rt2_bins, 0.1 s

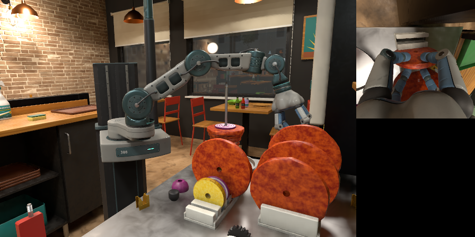R 462 580 158, 27 21 -94, 96 -14 24, 41, tips 0 -30 157, 30 0 157, 0 30 157, -30 0 157. Base. Camera 1122 -96 382, -93 31 -19, 32 95 -3

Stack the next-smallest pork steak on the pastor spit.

0 128 128 128 128 128 128 189 128 128 128 128 128 128 128 128 128 128 128 128 128 128 128
